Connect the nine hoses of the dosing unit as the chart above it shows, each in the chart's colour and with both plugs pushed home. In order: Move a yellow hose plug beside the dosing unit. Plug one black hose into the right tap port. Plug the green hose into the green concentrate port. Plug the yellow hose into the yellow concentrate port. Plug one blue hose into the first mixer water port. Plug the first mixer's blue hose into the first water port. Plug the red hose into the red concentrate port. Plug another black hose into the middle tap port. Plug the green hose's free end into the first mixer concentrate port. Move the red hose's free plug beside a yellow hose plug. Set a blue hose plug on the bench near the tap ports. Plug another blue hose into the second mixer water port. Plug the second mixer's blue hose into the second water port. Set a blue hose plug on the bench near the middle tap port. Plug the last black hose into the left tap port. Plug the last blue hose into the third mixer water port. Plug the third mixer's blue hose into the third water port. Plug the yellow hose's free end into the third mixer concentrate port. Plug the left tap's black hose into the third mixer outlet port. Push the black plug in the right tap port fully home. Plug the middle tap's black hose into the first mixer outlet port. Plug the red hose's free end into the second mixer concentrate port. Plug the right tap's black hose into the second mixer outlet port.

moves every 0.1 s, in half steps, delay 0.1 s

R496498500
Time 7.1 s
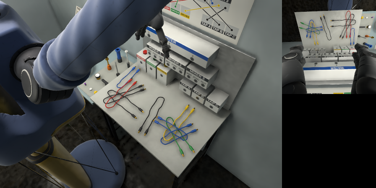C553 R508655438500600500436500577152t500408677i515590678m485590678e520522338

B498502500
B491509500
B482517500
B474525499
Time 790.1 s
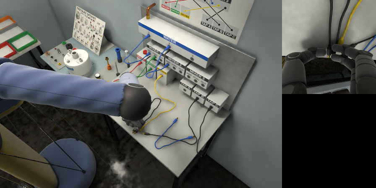C553 R477785400513596474582475449014t500481659i515517660m485517660e487632343

R496504500
R496508498502500502500
R498508498
R498508498
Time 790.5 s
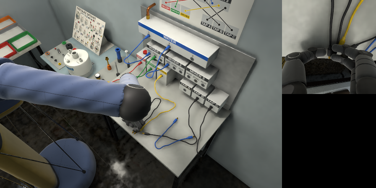C553 R477787399513596475583476449014t500481659i515517660m485517660e487633342

R498508500
R498510500
R498496500
Ri500501501m500503503
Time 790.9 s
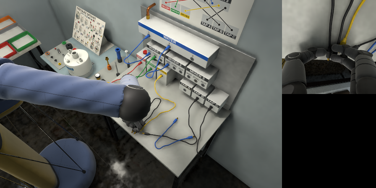C553 R477788400513596475583476449012t500481659i515516659m485515658e486634343

hold
Rm500501501
R496496500
hold
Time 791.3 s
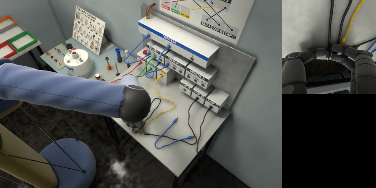C553 R477788399513596475583476449013t500481659i515517660m485517659e486634342

Rt500505500i500495500m500496501
Rm500495500
Rt500505500i500495500m500495500
Rt500499500i500495500m500499500
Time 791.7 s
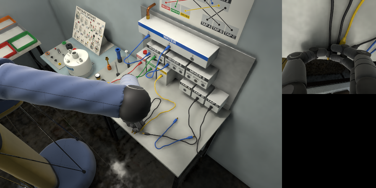C553 R477788400513596475583476449007t500484659i515513660m485515661e486634342

Ri500495500
Rt500501498i500499499m500498499
Rt500504497m500497498
R498500500t500505498
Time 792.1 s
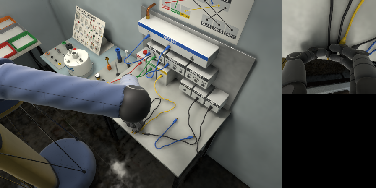C553 R477788399512596475583476449007t500483659i515511660m485514660e486634342

Ri500499499
R498498500m500497499
hold
hold
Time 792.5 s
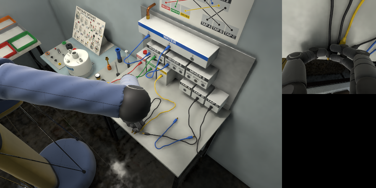C553 R477788399513596475583476449007t500484659i515512660m485515660e486634342

hold
hold
R496494502
R492490506
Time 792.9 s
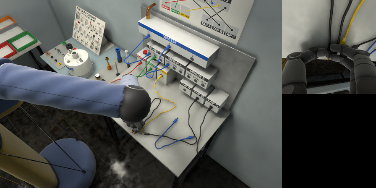C553 R477788399513596475583476449007t500484659i515512660m485515660e486634342

R488490512502504502500
R486492516504506506500
R484494518506508508500
R482496518506508508500
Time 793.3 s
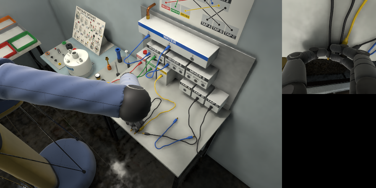C553 R475787402509597476582479446007t500484659i515512660m485515661e486633342

R484498518508508508500
R484498520508510508500
R486498518508508506500
R484498518506508506500
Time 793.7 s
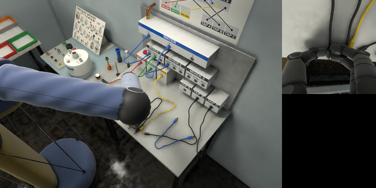C553 R472787406502598481579487440007t500484659i515512660m485515661e486634340

R484498520506506506500
R486500520508506506500
R488500514506504506500
R490498510504504504500
